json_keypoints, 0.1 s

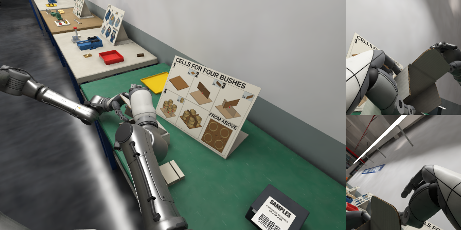R 559 -61 246, 52 74 -42, 24 35 91, 20, tips 14 25 135, 17 76 135, 7 47 80, -11 43 71. L 582 16 127, -14 -98 -13, -74 20 -64, 44, tips 12 -9 134, 16 -92 136, 7 -47 81, -11 -43 71. Base. Camera 225 -533 624, 58 52 -63, 67 -74 0
{"right": {"points": [496.3, -150.4, 296.4, 554.0, -68.4, 227.5, 563.7, -54.5, 263.8], "thumb": [14.3, 25.1, 134.6], "index": [16.6, 76.0, 135.0], "middle": [7.1, 46.6, 80.2], "ring": [-10.7, 43.5, 71.0]}, "left": {"points": [598.7, 133.8, 143.0, 557.8, 22.5, 106.3, 605.3, 9.9, 147.5], "thumb": [11.8, -8.9, 133.7], "index": [15.9, -91.8, 135.6], "middle": [6.9, -46.7, 80.6], "ring": [-10.5, -43.3, 71.4]}, "base": [0.0, 0.0, 0.000]}

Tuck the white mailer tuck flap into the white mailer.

{"right": {"points": [496.5, -150.6, 296.2, 554.4, -68.3, 228.1, 563.7, -55.1, 262.7], "thumb": [15.3, 28.0, 133.6], "index": [16.5, 76.0, 135.0], "middle": [7.1, 47.0, 79.6], "ring": [-10.7, 43.5, 71.1]}, "left": {"points": [598.5, 133.4, 142.6, 558.3, 21.8, 106.4, 604.7, 9.6, 146.7], "thumb": [12.0, -8.3, 133.6], "index": [16.1, -89.1, 135.5], "middle": [6.9, -46.6, 80.6], "ring": [-10.6, -43.3, 71.4]}, "base": [-0.1, -0.1, 0.000]}
